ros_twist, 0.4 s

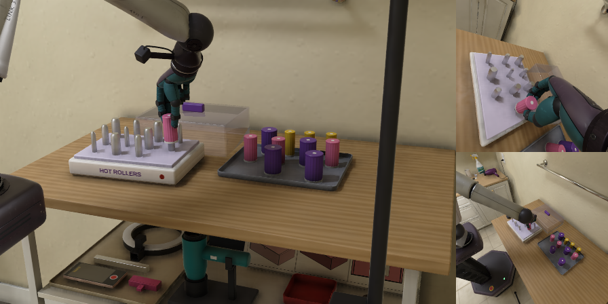R 492 -194 121, 0 1 -100, 71 70 1, 23, tips 15 27 124, 24 67 125, 6 64 125, -10 43 56, -22 42 51. Base. Camera -653 -699 488, 90 29 -34, 30 -95 -2

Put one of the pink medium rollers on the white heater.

twist: {linear: {x: -0.002, y: -0.002, z: -0.021}, angular: {x: 0.00, y: 0.00, z: 0.00}}
gripper: {position: 0.008}
thumb: {thumb_x: 0.000, thumb_y: 0.000, thumb_z: 0.000}
index: {index_x: 0.000, index_y: 0.000, index_z: 0.000}
middle: {middle_x: 0.000, middle_y: 0.000, middle_z: 0.000}
ring: {ring_x: 0.000, ring_y: 0.000, ring_z: 0.000}
little: {little_x: 0.000, little_y: 0.000, little_z: 0.000}
cmd_vel: {linear: {x: 0.000, y: 0.000}, angular: {z: 0.000}}
